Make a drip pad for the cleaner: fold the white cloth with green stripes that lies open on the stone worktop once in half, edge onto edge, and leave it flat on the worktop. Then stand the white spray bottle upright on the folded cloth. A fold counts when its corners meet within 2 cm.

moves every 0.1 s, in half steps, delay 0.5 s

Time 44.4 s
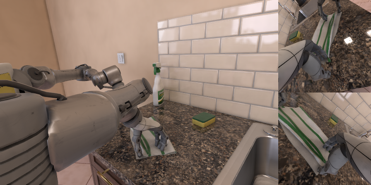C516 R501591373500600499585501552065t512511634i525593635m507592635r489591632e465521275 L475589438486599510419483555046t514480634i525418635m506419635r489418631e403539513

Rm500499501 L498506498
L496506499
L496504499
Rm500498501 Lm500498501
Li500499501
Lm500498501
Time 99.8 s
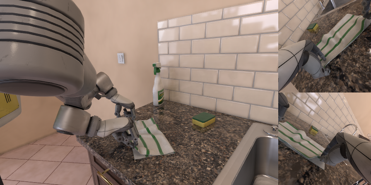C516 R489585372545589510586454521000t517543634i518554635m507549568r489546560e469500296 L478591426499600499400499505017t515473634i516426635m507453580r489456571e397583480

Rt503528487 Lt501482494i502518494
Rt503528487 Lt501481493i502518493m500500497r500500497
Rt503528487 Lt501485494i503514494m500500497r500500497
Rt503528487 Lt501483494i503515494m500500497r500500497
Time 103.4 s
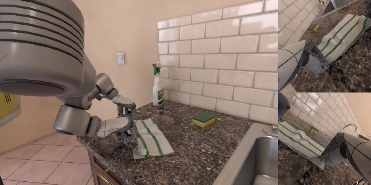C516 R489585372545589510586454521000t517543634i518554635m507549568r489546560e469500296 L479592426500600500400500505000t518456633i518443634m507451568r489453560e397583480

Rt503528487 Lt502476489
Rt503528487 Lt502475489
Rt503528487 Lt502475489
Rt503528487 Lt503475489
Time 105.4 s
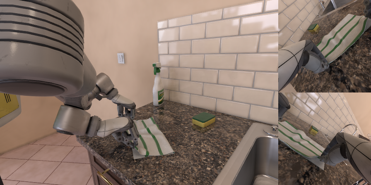C516 R489585372545589510586454521000t517543634i518554635m507549568r489546560e469500296 L479592426500600500400500505000t518455634i518442635m507451568r489453560e397583480

Rt503528487 Lt503475488
R498494500t503528487 L498496500502500498500t503474488
R500488500500498502500t503528487 L498488500501498496500t503475488
R502482498499498506500t503528487 L498478500501496494500t503474488
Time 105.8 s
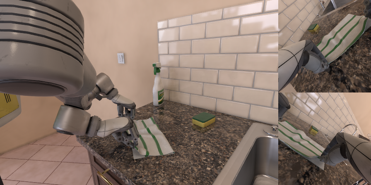C516 R489585372545589510586454521000t517543634i518554635m507549568r489546560e469500296 L479592426500600500400500505000t518455634i518442635m507451568r489453560e397583480

R506476499498500508500t503528487 L500468500500494492500t503474488
R512470501498500508500t503528487 L506460501500492490500t503474488
R518468502498500510500t503528487 L509456504500490490500t503474488
R522466501497498512500t503528487 L513456505503490488500t503474488
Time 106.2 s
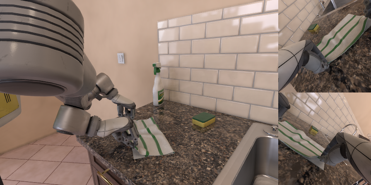C516 R489585372545589510586454521000t517543634i518554635m507549568r489546560e469500296 L479591426501600500400501505000t518456634i518443635m507451568r489453560e397583480

R526466502497498512500t503528487 L515454505501488488500t503474488
R528466504499498512500t503528487 L519454506501488488500t503474488
R526468504499500512500t503528487 L523456509501490486500t503474488
R524470503497500512500t503528487 L523460509503490488500t503474488
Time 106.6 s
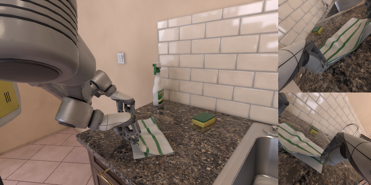C516 R490580373540591510588459523000t517543634i519554635m507549568r489546560e468495294 L480586427506600500400506501000t518456634i518442635m507451568r489453560e398583479

R522474503498498510500t503528487 L520466504502492490500t503474488
R518478502498498508500t503528487 L516472502502492490500t503474488
R512482501499500506500t503528487 L512480501500494492500t503474488
R506486501t503528487 L506486499t503474488
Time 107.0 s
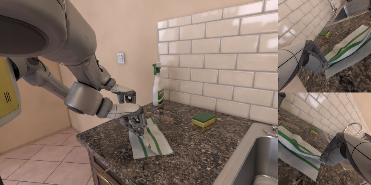C516 R496574374532594508591467524000t517543634i519554635m507549568r489546560e467486291 L484576428515599501401515492000t518456634i518443635m507451568r489453560e404581478

Rt503528487 Lt503474488
R498496498502500500500t503528487 Lt503474488
Rt503528487 Lt503474488
Rt503528487 L498498498t503474488
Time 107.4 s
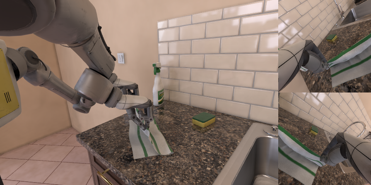C516 R501569375525597506593474525000t517543634i519554635m507549568r489546560e466481290 L489569430522597504404523486000t518456634i518442635m507451568r489453560e409580477

Rt503528487 Lt503474488
Rt503528487 Lt503475488
Rt503528487 Lt503475488
Rt503528487 Lt503475488
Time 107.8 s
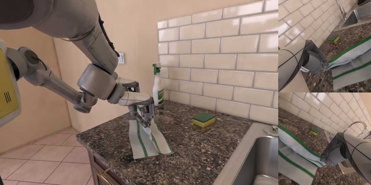C516 R502567375524597506594475525000t517543634i519554635m507549568r489546560e465480290 L490568430524597504404524485000t518456634i518442635m507451568r489453560e410580476

Rt503528487 Lt503475488
Rt503528487 Lt503475488
Rt503528487 Lt503475488
Rt503528487 Lt503474488
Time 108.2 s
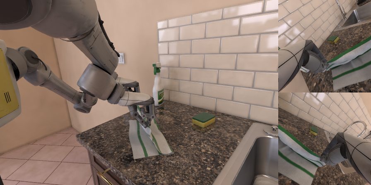C516 R502567375524597507594476525000t517543634i519554635m507549568r489546560e465480289 L490568430524597504404524485000t518455634i518442635m507451568r489453560e410580476

Rt503528487 Lt503474488
Rt503528487 Lt503474488
Rt503528487 Lt503475488
Rt503528487 Lt503474488
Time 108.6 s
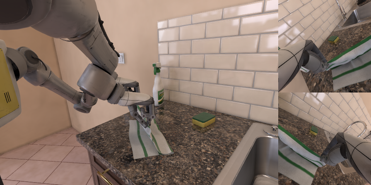C516 R502567375524597507594476525000t517543634i519554635m507549568r489546560e465480289 L490568430524597504404524485000t518455634i518442635m507451568r489453560e410580476

Rt503528487 Lt503475488
Rt503528487 Lt503475488
Rt503528487 Lt503475488
Rt503528487 Lt503475488
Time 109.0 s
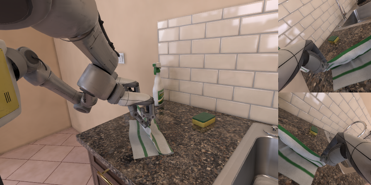C516 R502567375524597507594476525000t517543634i519554635m507549568r489546560e465480289 L490568430524597504404524485000t518455634i518442635m507451568r489453560e410580476

Rt503528487 Lt503475488
Rt503528487 Lt503475488
Rt503528487 Lt503475488
Rt503528487 Lt503475488
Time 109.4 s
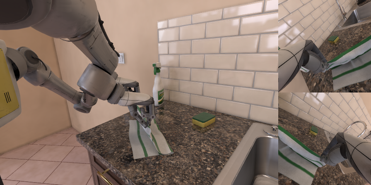C516 R502567375524597507594476525000t517543634i519554635m507549568r489546560e465480289 L490568430524597504404524485000t518455633i518442635m507451568r489453560e410580476

Rt503528487 Lt503475488
Rt503528487 Lt503475488
Rt503528487 Lt503475488
Rt503528487 Lt503475488
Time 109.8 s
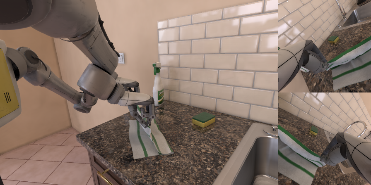C516 R502567375524597507594476525000t517543634i519554635m507549568r489546560e465480289 L490568430524597504404524485000t518455633i518442635m507451568r489453560e410580476

Rt503528487 Lt503475488
Rt503528487 Lt503475488
Rt503528487 Lt503475489
Rt503528487 Lt503475488
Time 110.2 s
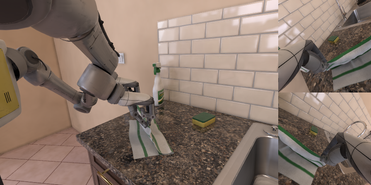C516 R502567375524597507594476525000t517543634i519554635m507549568r489546560e465480289 L490568430524597504404524485000t518455633i518442635m507451568r489453560e410580476

Rt503528487 Lt503475488
Rt503528487 Lt503475488
Rt503528487 Lt503475488
Rt503528487 Lt503475488
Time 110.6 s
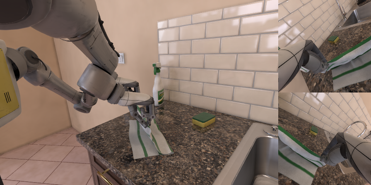C516 R502567375524597507594476525000t517543634i519554635m507549568r489546560e465480289 L490568430524597504404524485000t518455633i518442635m507451568r489453560e410580476

R502494498500500502500t503528487 L500492498t503475488
R506486499t503528487 L504484499500500502500t503475488
R512476501499500504500t503528487 L512474501501498504500t503475488
R518468502499500506500t503528487 L518466502501498506500t503475488
R524462503499502506500t503528487 L524460503499498506500t503475488
R528458504496502507500t503527487i505473486 L528456504498498508500t503475488e556466498
R534456506498502510500t503527488 L534452506498498508500t503475488
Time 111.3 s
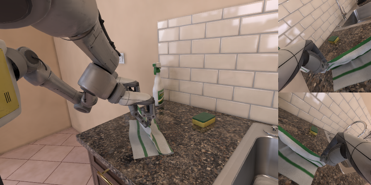C516 R502567375523597507594476525000t517543634i519554635m507549568r489546560e465480289 L491567430524597503404524485000t518455633i518442635m507451568r489453560e410580476

R539454507498502510500t503527488 L539448507498500508500t503475489e561450501
R543454508498500508500t503527488 L543450508498500510500t503475489e553432520
R543458508498500508500t503527488 L545454510498498510500t503475489e545418535
R543464508500502508500t503527488 L547462511498498508500t503475488e536418533
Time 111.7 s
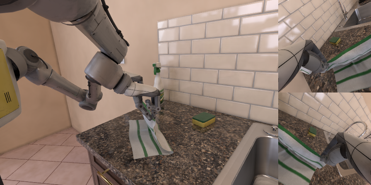C516 R507560376519598505595480525000t517544634i519555635m507549568r489546560e464476289 L495560431519598503403520484000t518455633i518442635m507451568r489453560e418575475

R545470508500502508500t503527488 L545468510499498506500t503475488e529428525
R544478506498502508500t503527488 L541476507499498506500t503475488e524438520
R540486505499500506500t503527488 L539484507499498506500t503475488e519446517
R532490503499500504500t503527488 L534490506499500504500t503475488e514462509
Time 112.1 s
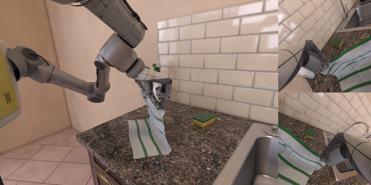C516 R515551378512599503596488524000t517544634i518555635m507549568r489546560e463472291 L504550433512599502402512483000t518455633i518442635m507451568r489453560e430564477

R522494503500502502500t503527488 L524494501498500502500t503475488e511482498
R512498501500502502500t503527488 L512498501t503475489
R502498498t503527488 L503498497500500500500t503475488
Rt503527488 Lt503475488
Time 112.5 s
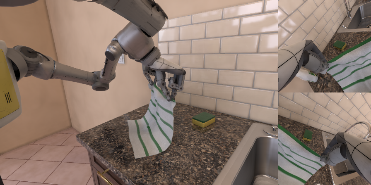C516 R525546380505600501597495523000t517544634i518555635m507549568r489546560e464473294 L514545435506600502402506481000t518455633i518442635m507451568r489453560e437549482

Rt503527488 Lt503475488
Rt503527488 Lt503475488
Rt503527488 Lt503476488
Rt503527488 Lt503476488
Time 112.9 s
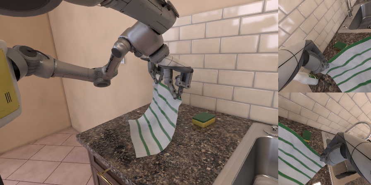C516 R530545381503600500597497522000t517544634i518555635m507549568r489546560e465475297 L518544436504600500402504480000t518455634i518443635m507451568r489453560e439543483

Rt503527488 Lt503476488
Rt503527488 Lt503476488
Rt503527488 Lt503476489
Rt503527488 Lt503476489
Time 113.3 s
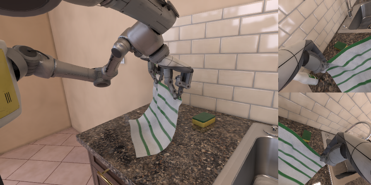C516 R529545380503600501597497522000t517544634i518555635m507549568r489546560e465475297 L518544436504600501402504480000t518454633i518442635m507451568r489453560e440543483

Rt503527488 Lt503476489
Rt503527488 Lt503476489
Rt503527488 Lt503476489
Rt503527488 Lt503476489
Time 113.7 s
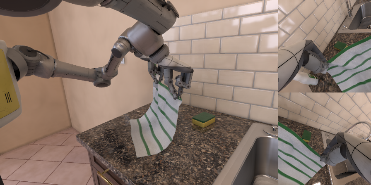C516 R530545380503600501597497522000t517544634i518555635m507549568r489546560e465475297 L518544436504600501402504480000t518454633i518442635m507451568r489453560e440543483

Rt503527488 Lt503475489
Rt503527488 Lt503475489
Rt503527488 Lt503476489
Rt503527488 Lt503476488
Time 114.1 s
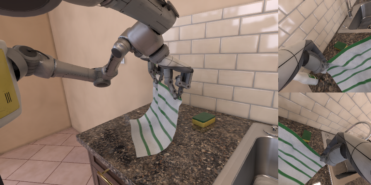C516 R530545380503600501597497522000t517544634i518555635m507549568r489546560e465475297 L518544436504600501402504480000t518455633i518442635m507451568r489453560e440543483

Rt503527488 Lt503475488
Rt503527488 Lt503475488
Rt503527488 Lt503475488
Rt503527488 Lt503475488i505525488
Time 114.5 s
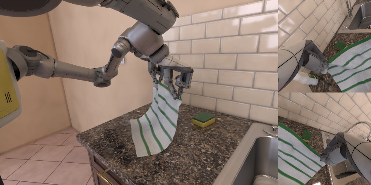C516 R530545380503600501597497522000t517544634i518555635m507549568r489546560e465475297 L518544436504600501402504480000t518454633i518442635m507451568r489453560e440543483

Rt503527488 Lt503475488
Rt503527488 Lt503474488
Rt503527488 Lt503474488
Rt503527488 Lt503474488
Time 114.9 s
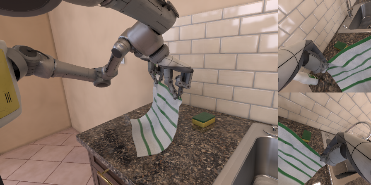C516 R530545380503600501597497522000t517544634i518555635m507549568r489546560e465475297 L518544436504600501402504480000t518455633i518443634m507451568r489453560e440543483

Rt503527488 Lt503475488i505526487
Rt503527488 Lt503475489
Rt503527488 Lt503475489
Rt503527488 Lt503474488
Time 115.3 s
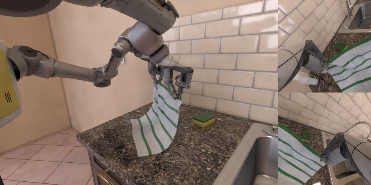C516 R530545380503600501597497522000t517544634i518555635m507549568r489546560e465475297 L518544436504600501402504480000t518455633i518443635m507451568r489453560e440543483

Rt503527488 Lt503475488
Rt503527488 Lt503475488
Rt503527488 Lt503475488
Rt503527488 Lt503475488
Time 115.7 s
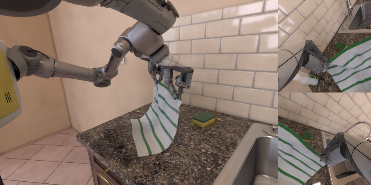C516 R530545380503600501597497522000t517544634i518555635m507549568r489546560e465475297 L518544436504600501402504480000t518455633i518442635m507451568r489453560e440543483

Rt503527488 Lt503475488
Rt503527488 Lt503475488
Rt503527488 Lt503475488
Rt503527488 Lt503475488
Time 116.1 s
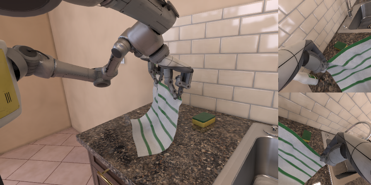C516 R530545380503600501597497522000t517544634i518555635m507549568r489546560e465475297 L518544436504600501402504480000t518454633i518442635m507451568r489453560e440543483

R501502496t503527488 L502500500t503475488
R505508495t503527488 L510506502t503475488
R507516495t503527488 L514512501t503475488
R507522495t503527488 L515518499t503475488
R506526493t503527488 L515522499t503475488
R501528494t503527488 L512526501t503475488
R495528495501500496500t503527488 L506530499501500496500t503475488
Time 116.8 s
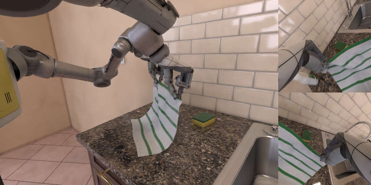C516 R530545380503600501597497522000t517544634i518555635m507549568r489546560e465476297 L519544436504600501402504480000t518454633i518442635m507451568r489453560e440543483

R488530497502500492500t503527488 L502534500501502494500t503475488
R480530496502502490500t503527488 L496534499502502490500t503475488
R472526496502502490500t503527488 L490534498502500490500t503475488
R464518494502502492500t503527488 L479532495500500490500t503475488
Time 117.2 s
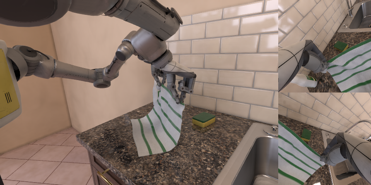C516 R532550380503600500597497522000t517544634i518555635m507549568r489546560e466479298 L522548437504600501402504480000t518454633i518442635m507451568r489453560e440545482

R459512493502502492500t503527488 L467526491500502490500t503475488
R455510492502502490500t503527488 L459520491502502490500t503475488
R452508493502502490500t503527488 L455514492502502490500t503475488
R455512492500502492500t503527488 L455512492502500490500t503475488
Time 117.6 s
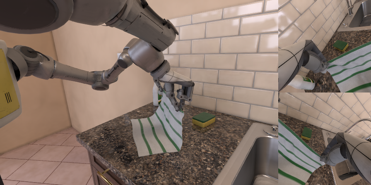C516 R530557379507600501597493522000t517543634i518555635m507549568r489546560e466480297 L524556437508600502402508481000t518454633i518442635m507451568r489453560e436549483

R457514492500502492500t503527488 L455512492502500490500t503475488
R459518493502502492500t503527488 L455514492502502490500t503475488
R459522491502502492500t503527488 L457516492502502492500t503475488e464518514
R461526491502502492500t503527488 L459520493502502492500t503475488e464518512
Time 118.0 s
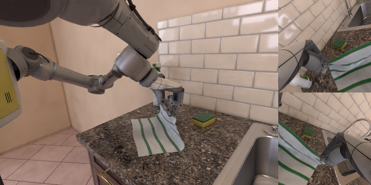C516 R523560378514599503597486520000t517543634i518555635m507549568r489546560e465478295 L518562436515599502403515482000t518454633i518442635m507451568r489453560e429555485

R462526494500502490500t503527488 L461522491502500490500t503475488e461522508
R464524494500502490500t503527488 L461526493502500490500t503475488
R466526494502502492500t503527488 L462526494502502492500t503475488
R468528495502504492500t503527488 L466528494502502492500t503475488
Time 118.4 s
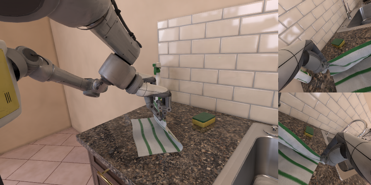C516 R514563377521598504596479519000t517543634i518555635m507549568r489546560e465477294 L509565435522597503404523483000t518454633i518442636m507451568r489453560e421561488

R470526495502504490500t503527488 L469528493502502490500t503475488
R472524496500502490500t503527487 L472526496502502490500t503475488
R473526494500502490500t503527487 L474524496502500490500t503475488
R477526495502502490500t503527488 L476524497500500490500t503475488
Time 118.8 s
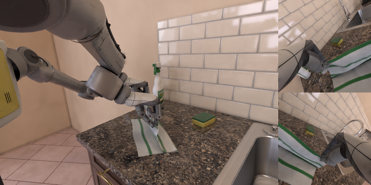C516 R507569376527596505594472517000t517543634i518555635m507549568r489546560e466480295 L501570434529596505406530484000t518454633i518442636m507451568r489453560e412565490

R480522496502502490500t503527488 L479524495500502490500t503475488
R482520496500502492500t503527488 L482522496502502490500t503475488
R484518496500502492500t503527487 L484520496502500490500t503475488
R488512497502502492500t503527487 L489514495502500492500t503475488
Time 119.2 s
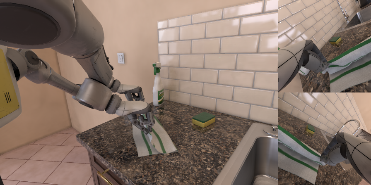C516 R501575376533594505593466515000t517543634i518555635m507549568r489546560e467485298 L495576433536593505408536486000t518454633i518442636m507451568r489453560e403570491

R492506498t503527487 Lt503475488
Rt503527488 Lt503475488
Rt503527488 Lt503475488
Rt503527488 Lt503475488
